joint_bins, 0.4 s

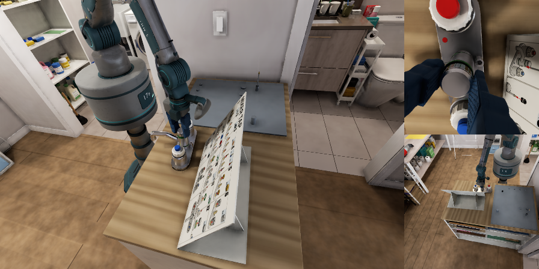R joints 31 41 112 -1 27 75, 459 -264 98, 0 0 -100, 96 -28 0, 34. Torso joints 305. Base. Camera 694 -761 615, -23 68 -70, 97 24 -8

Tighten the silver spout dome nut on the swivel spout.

128 128 127 127 129 147 78 128 128 128 128
